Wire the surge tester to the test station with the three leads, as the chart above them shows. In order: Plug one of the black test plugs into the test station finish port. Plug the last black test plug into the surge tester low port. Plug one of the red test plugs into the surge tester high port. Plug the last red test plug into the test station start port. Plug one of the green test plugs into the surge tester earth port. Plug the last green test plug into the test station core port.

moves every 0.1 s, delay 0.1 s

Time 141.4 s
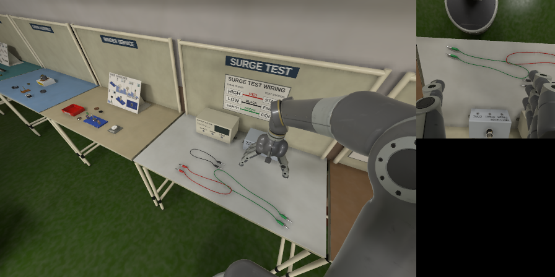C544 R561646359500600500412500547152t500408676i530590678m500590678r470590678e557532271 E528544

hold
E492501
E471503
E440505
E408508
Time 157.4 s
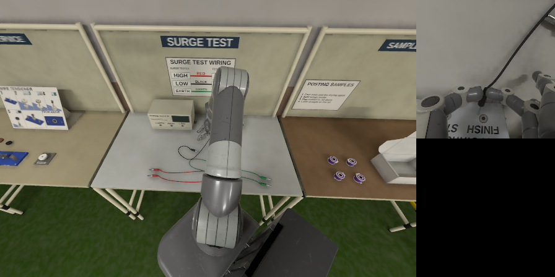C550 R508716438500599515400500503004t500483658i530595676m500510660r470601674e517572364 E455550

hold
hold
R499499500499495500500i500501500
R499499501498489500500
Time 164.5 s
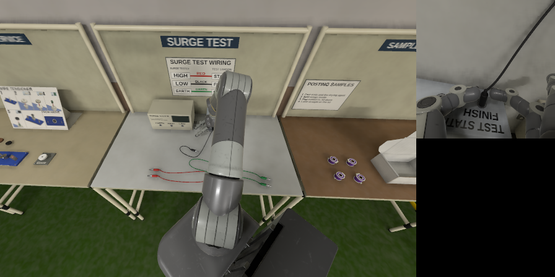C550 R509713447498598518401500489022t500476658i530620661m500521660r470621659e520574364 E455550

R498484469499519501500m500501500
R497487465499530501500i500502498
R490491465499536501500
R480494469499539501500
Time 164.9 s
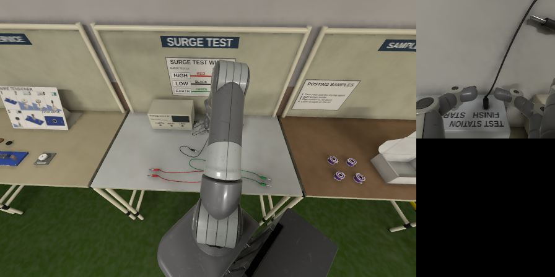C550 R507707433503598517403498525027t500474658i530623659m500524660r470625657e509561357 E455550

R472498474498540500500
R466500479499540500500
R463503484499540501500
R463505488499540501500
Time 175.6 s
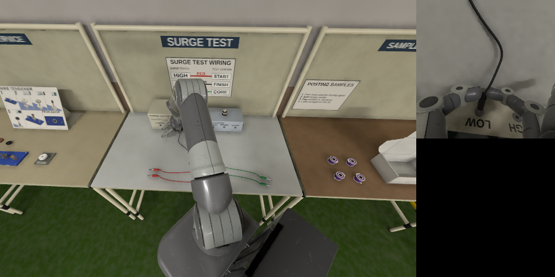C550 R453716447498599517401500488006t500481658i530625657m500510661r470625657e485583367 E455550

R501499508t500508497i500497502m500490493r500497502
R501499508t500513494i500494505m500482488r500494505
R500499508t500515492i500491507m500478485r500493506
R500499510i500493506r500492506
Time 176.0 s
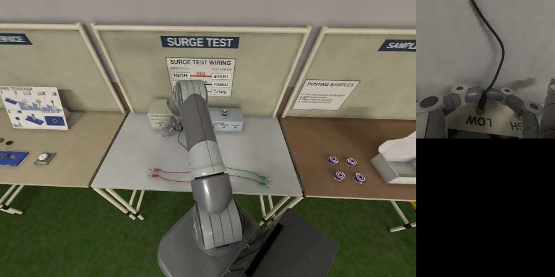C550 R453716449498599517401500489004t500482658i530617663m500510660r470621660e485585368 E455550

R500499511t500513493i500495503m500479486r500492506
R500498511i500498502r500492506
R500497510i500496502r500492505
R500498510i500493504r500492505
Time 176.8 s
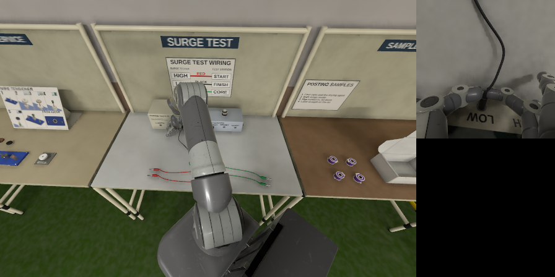C550 R453716452498599516401500489004t500483657i530601674m500510660r470601673e485588370 E455550

Ri500497501r500495502
hold
R500497511i500499500
R501497506t500508496i500506497m500487491r500507497
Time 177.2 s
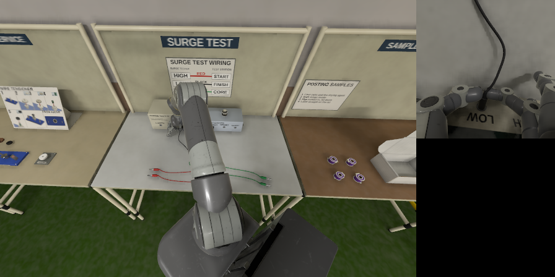C550 R453716452498599517401500489003t500483657i530597675m500510660r470595676e485587370 E455550

R501496499t500499499i500517490m500502497r500520489
R501491496t500492500i500516490m500512499r500522486
R500485492499499500500t500491501i500516489m500513500r500521485
R497480478499496500500t500492501i500513490m500512500
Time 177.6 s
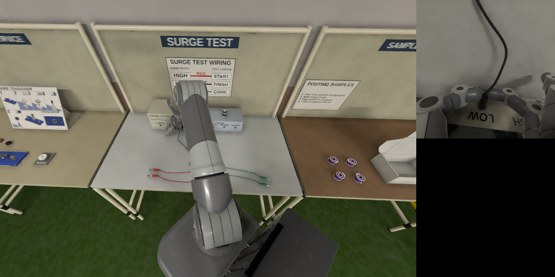C550 R454714450498598518401500488015t500479657i530613666m500517659r470615665e486582367 E455550

R494478465499491500500t500497501i500510492m500505501
R492482455499484500500t500499500m500501500
R489490448499477500500
R486495447499473500500
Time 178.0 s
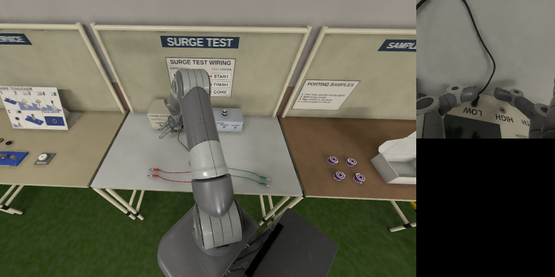C550 R450706434494598516405500469027t500474658i530624657m500524660r470625657e489567359 E455550

R482498448499472500500
R480501448498472500500
R480503449498472499500
R478504451498472500500
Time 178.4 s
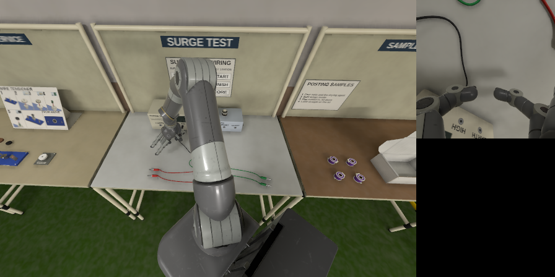C550 R442705410489599512427499432027t500474658i530625657m500524660r470625657e491560354 E455550

R477506451498472500500
R479508452499472500500
R481509452499472500500
R485511458499473499500
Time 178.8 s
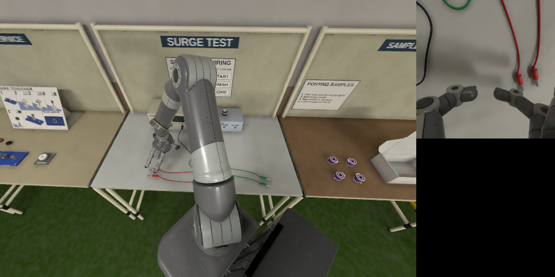C550 R433708388486599505463499407027t500474658i530625657m500524660r470625657e489559353 E455550

R489511466499475499500
R493509477498481500500
R496506486499489500500
R499503494499495500500
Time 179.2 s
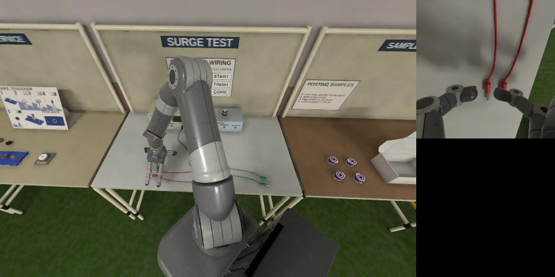C550 R428713375486599499496498400027t500474658i530625657m500524660r470625657e487561354 E455550

hold
R500500501500500500500
hold
hold
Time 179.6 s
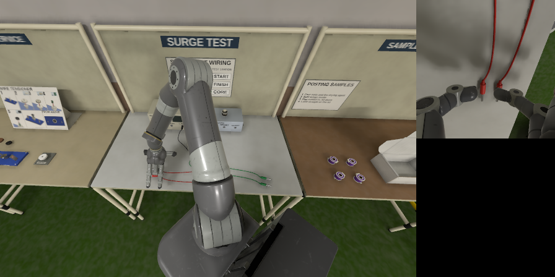C550 R428713374486599498499498400027t500474658i530625657m500524660r470625657e487561354 E455550

R499506501
R498513502499501500500
R498519501
R499522500
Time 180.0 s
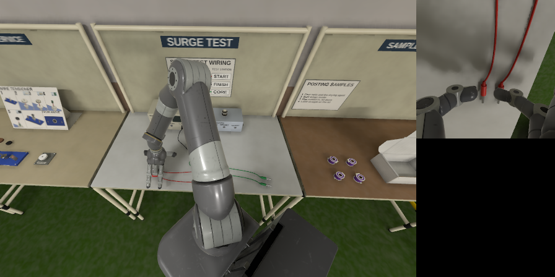C550 R427717375486599497498497400027t500474658i530625657m500524660r470625657e485566357 E455550

R500517500
R499510500
R497505500
R493501500
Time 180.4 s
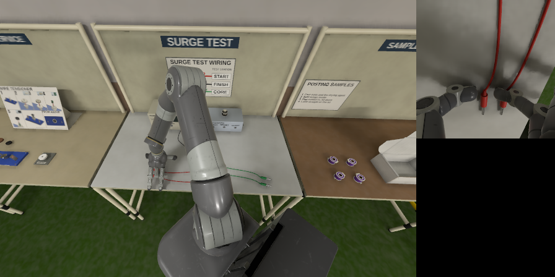C550 R427724375486599497498497400027t500474658i530625657m500524660r470625657e482569359 E455550

R490501500
R490502500
hold
hold
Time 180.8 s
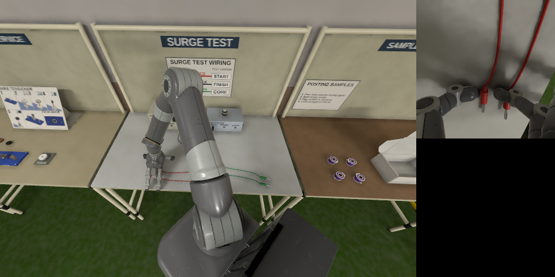C550 R423724375486599497498497400026t500474658i530625657m500524660r470625657e480571359 E455550

R500500500
Rm500499501
hold
R499501500t500505500m500495500
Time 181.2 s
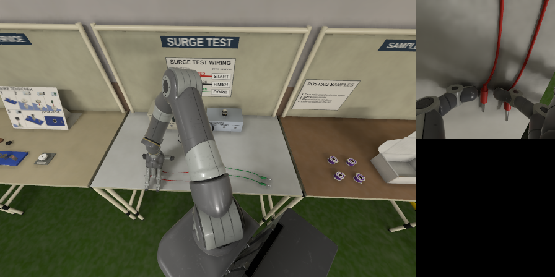C550 R423724375486599497498497400026t500474658i530625657m500523660r470625657e480570359 E455550

Rm500495500
R498501500m500495500
Rt500503500m500495500
Rt500503500m500495500
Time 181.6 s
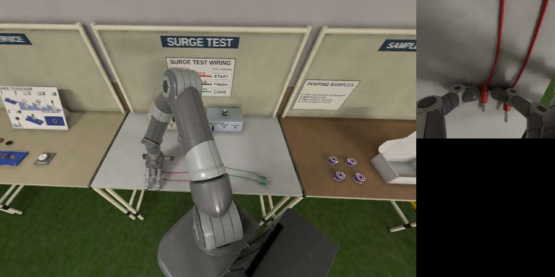C550 R422724375486599497498497400016t500479658i530625657m500518660r470625657e480571359 E455550

R500501500t500503500m500495500
Rt500504500m500495500
Rt500499500m500499500
Rt500503498i500497503m500493496r500498502
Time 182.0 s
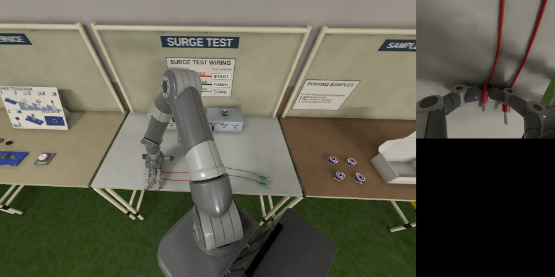C550 R422724375486599497498497400009t500481658i530625657m500514660r470625657e480571359 E455550

Rt500507496i500493506m500487492r500494505
Rt500510494i500493506m500483489r500491508
Ri500492506r500492506
Rt500511495i500492506m500483491r500492506
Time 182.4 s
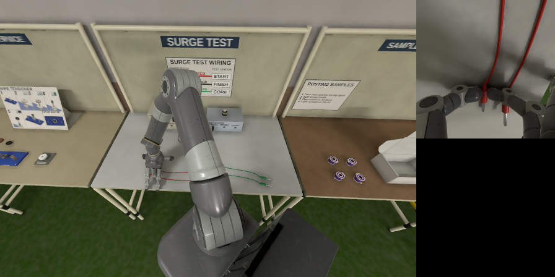C550 R422724374486599497498497400006t500482656i530620661m500511659r470618663e480571359 E455550

Rr500492506
Ri500492506r500492505
R500499501m500483490r500493505
R500494502
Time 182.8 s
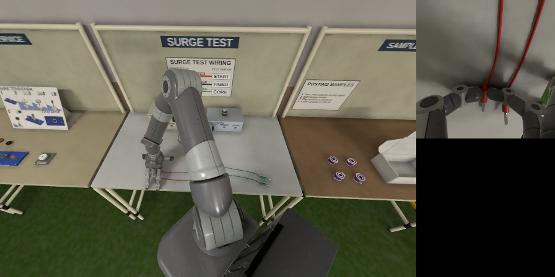C550 R422724374486599496498496400006t500483657i530618663m500512659r470608670e480571359 E455550

R501487503501501500500t500511494i500492506m500482489r500496503
R503477509501504500500i500492505r500501499
R504470518501508500500i500492505
R506474530500518500500i500493504
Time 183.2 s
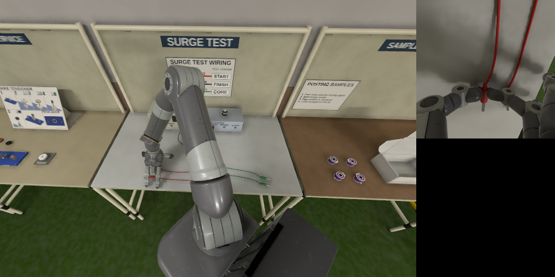C550 R423716378486599498493497400006t500483657i530608670m500512659r470605672e485565357 E455550

R507482542500528500500i500493504
R508490548501533500500
R509495549501535500500i500495502
R509499547501537500500
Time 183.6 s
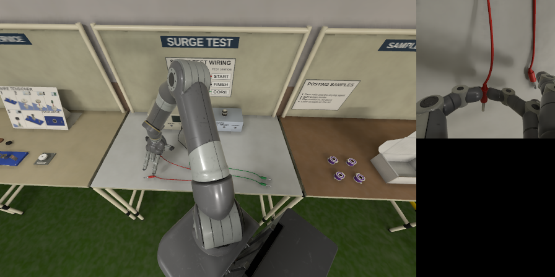C550 R427709396487599505451498413006t500483657i530600674m500512659r470603673e485564356 E455550

R509500547501537499500i500497501
R508501547501536499500i500497501
R508503548501536499500
R507506549500536499500
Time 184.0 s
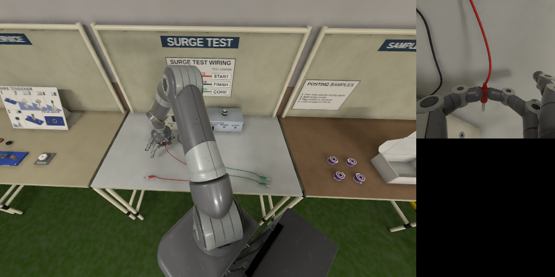C550 R431710418492599511412498453006t500483657i530596676m500511659r470603673e479570358 E455550

R505508548500534499500
R504509541501526499500
R503508533501517500500
R502506522501508500500
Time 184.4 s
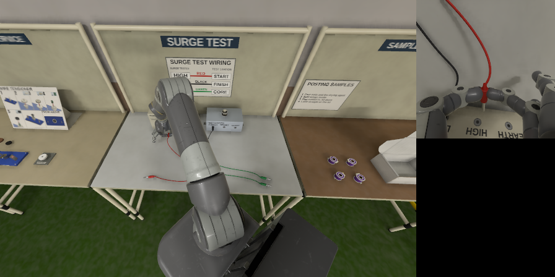C550 R433713437499599512400499498006t500483657i530595676m500511659r470603673e473583363 E455550

R501504513501502500500
hold
R500500501
R500500500501500500500
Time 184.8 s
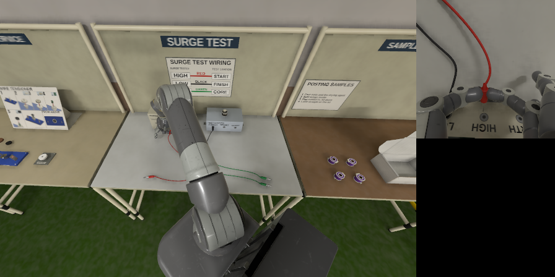C550 R434715442500599513400499503006t500483657i530595676m500511659r470603673e472586364 E455550

hold
hold
hold
R500500502
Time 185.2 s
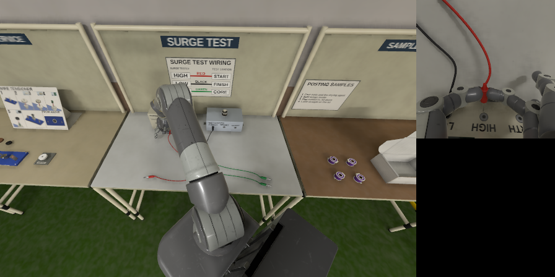C550 R434715442500599514400499503006t500483657i530595676m500511659r470603673e472586364 E455550

R499500505
R499500506499499500500
R499500505
R499500505
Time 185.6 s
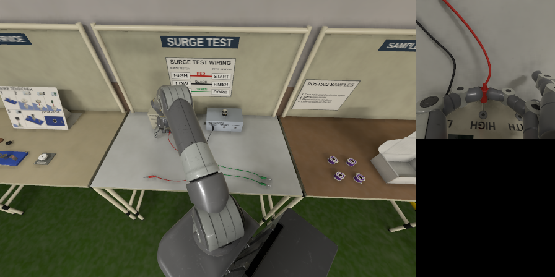C550 R433715445500599513400499502006t500483657i530595676m500511659r470603673e472589365 E455550

R498499505
R499499505
R500500504
R500500504
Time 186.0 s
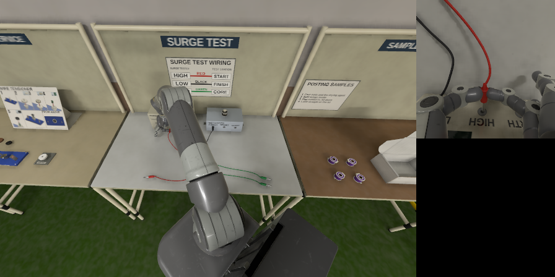C550 R433715447500599513400499502006t500483657i530595676m500511659r470603673e472591366 E455550

R500500505
R500500505
R500500506
R500499506500498500500
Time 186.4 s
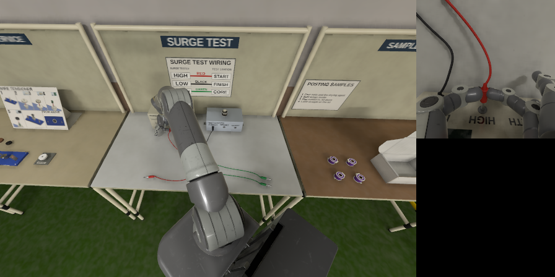C550 R433715449500599513400499502006t500483657i530595676m500511659r470603673e472593367 E455550

R500500505500497500500
R500500505500496500500
R499500505500495500500
R499499504500496500500
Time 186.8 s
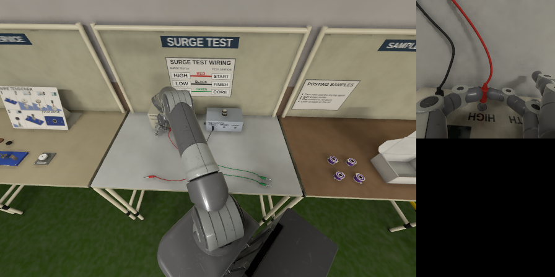C550 R433715451499599512400500496006t500483657i530595676m500511659r470603673e473595368 E455550

hold
hold
R499500501
Rt500509496m500486493r500504498
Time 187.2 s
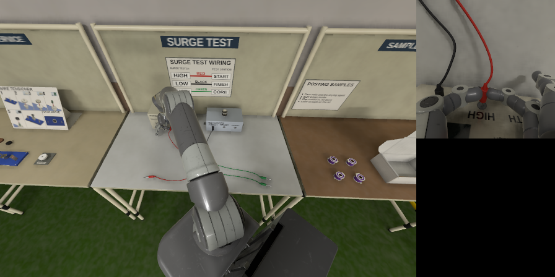C550 R433715451499599512400500495006t500482657i530595676m500511659r470603673e473595368 E455550

Rt500503499m500495498r500501499
R500499501t500499500m500501500r500499500
R500500501t500498499m500502499
R500501499t500497499m500503499
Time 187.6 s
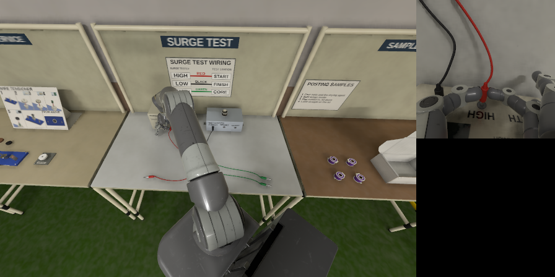C550 R433715452499599512400499495009t500481657i530595676m500513660r470603673e473595368 E455550

R500501495501499500500t500496500m500504500r500501500
R501501492502497500500t500495500i500514493m500506500r500511493
R501502491503496500500t500498501i500517491r500514490
R501503491504495500500t500500501i500516490m500503500r500508494
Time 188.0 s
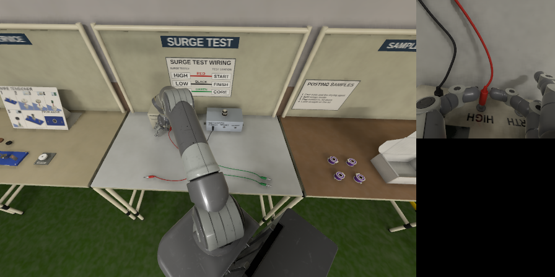C550 R433715449498599515400500491019t500477657i530606670m500519660r470610669e473591367 E455550

R500502495i500516489r500513489
R500500498i500513490
Rr500511491
Ri500503497
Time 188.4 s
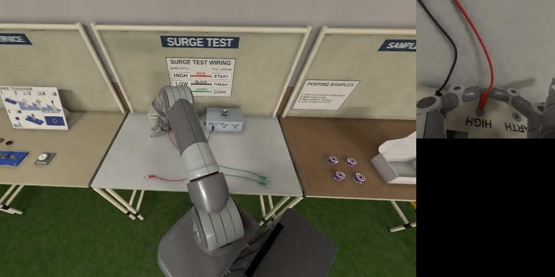C550 R433716447498598517401500488019t500478658i530621660m500520660r470617664e474589366 E455550

R500500500t500504500m500496500r500508493
R500501500t500505500
R500501501500501500500t500505500m500495500
R500501501t500504500m500495500r500503497
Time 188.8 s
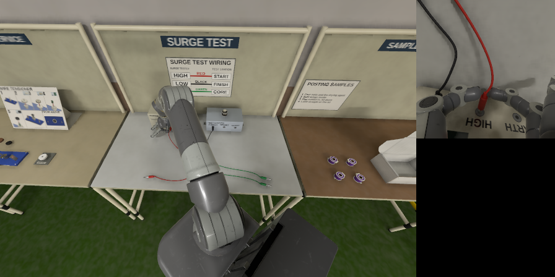C550 R433716448498598517401500489011t500482658i530621660m500516660r470622659e473589366 E455550

Rt500503500m500495500
Rt500498500m500495500
Rm500495500
Rm500495500
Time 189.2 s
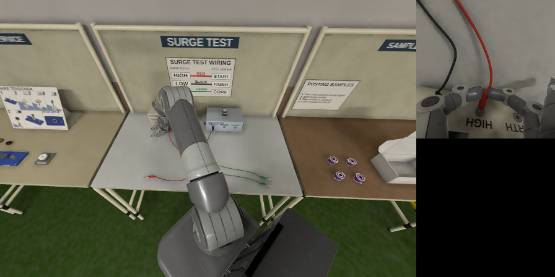C550 R433716448498598517401500489007t500481658i530621660m500512660r470621660e473590366 E455550

R500500501m500494500
R501500503m500494500
R501500505m500497499
R501500507t500507497i500502498m500492494r500502498
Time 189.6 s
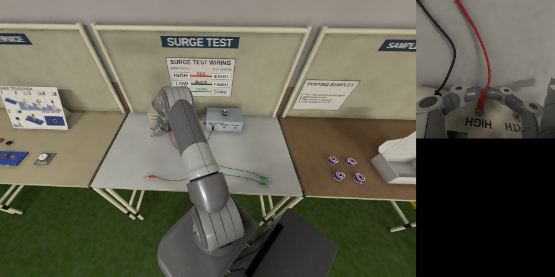C550 R433716448498598517401500489006t500480658i530621660m500509662r470621660e473590366 E455550

R501500508t500512494i500499501m500484489r500498501
R501500508t500515492i500495504m500478485r500495504
R501499509i500493506r500494505
R500498510i500492506m500479486r500495504
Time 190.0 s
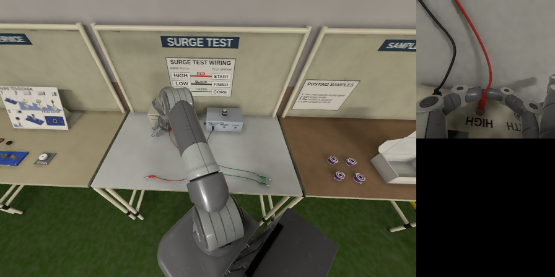C550 R433716450498599517401500489003t500482657i530616664m500509660r470613667e473592367 E455550

R500498511i500493505r500496503
R500499509i500496503
R500498508
R500498509
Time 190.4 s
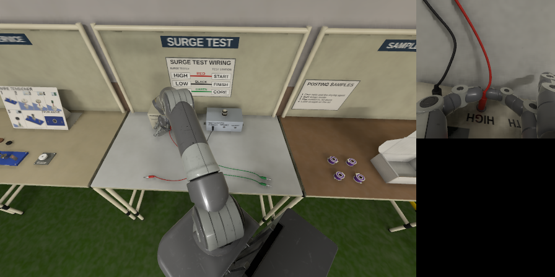C550 R433716452498599517401500490003t500482657i530608670m500509660r470610669e473594368 E455550

R501498510i500500499r500498501
R501498512
R501497513t500513494i500499501
R501497513i500493504r500497502
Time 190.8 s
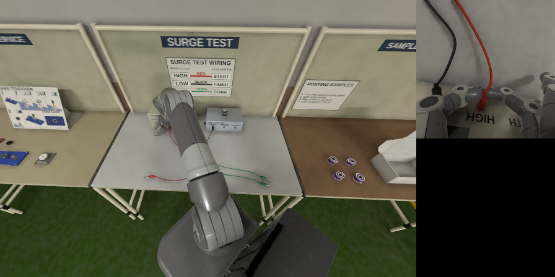C550 R433716453498599517401500490003t500483657i530608670m500509660r470607671e473595369 E455550

hold
Ri500497501r500497502
Ri500498501r500499500
R501497512i500498501m500479487r500501499
R501497506t500508496i500504498m500487491r500506496
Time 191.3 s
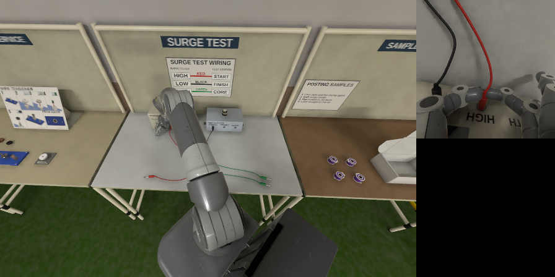C550 R433716453498599517401500490003t500483657i530601674m500509660r470604673e473595369 E455550

R502496500t500499500i500515491m500502497r500514491
R501492496t500492502i500516490m500513500r500518487
R500487490500499500500t500491502i500512491m500514500r500514488
R499483474500495500500t500492501i500507494m500512500r500508493
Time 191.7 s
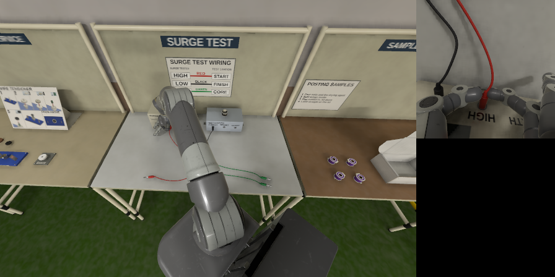C550 R434714451498598518401500489015t500479658i530615665m500517660r470619662e474589365 E455550

R498483459499489500500t500497500i500505495m500505500
R498485448499481500500i500506495m500501500
R498489441499474500500m500499500
R497492440498470500500
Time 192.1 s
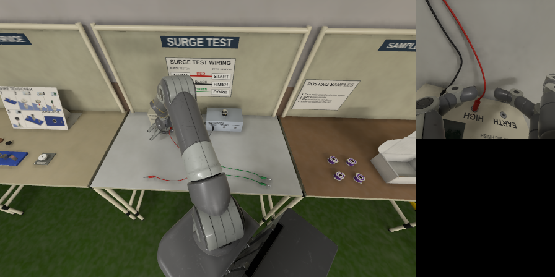C550 R433707432494598517406500467027t500474658i530617664m500524660r470625657e479570358 E455550

R495495441498469499500i500505496
R491499441498469499500i500505496
R488501440498468500500i500505496
R487502441498468500500i500504496
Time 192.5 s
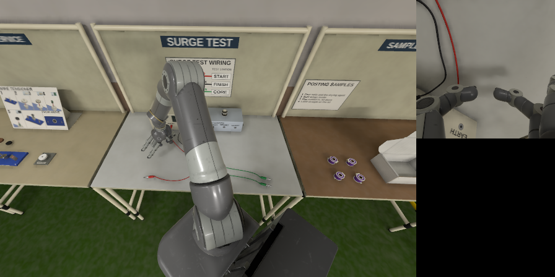C550 R429706405488599511432500427026t500474658i530621660m500524660r470625657e484560353 E455550

R486503442498468499500
R484507443499468499500
R483511445499469499500
R487513452498470499500
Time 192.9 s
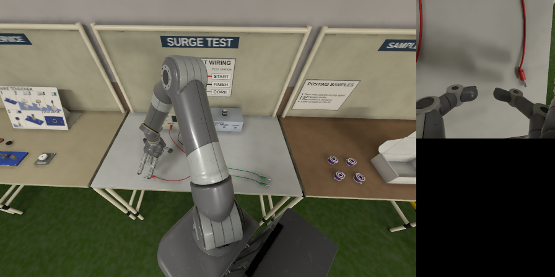C550 R423708379485599504475500403026t500474658i530624657m500524660r470625657e482558350 E455550

R491512463498472499500
R494510476499479500500
R497508486499487500500
R499504493499494500500
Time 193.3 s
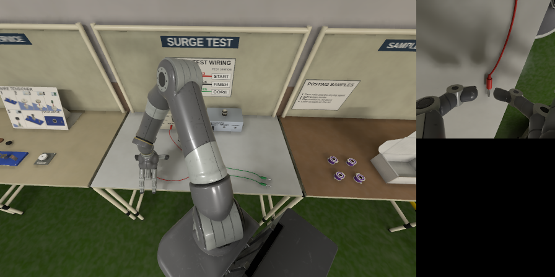C550 R419713365486599497512499401026t500474658i530624657m500524660r470625657e480562352 E455550

hold
hold
R498508499500502500500
R497517499499503500500
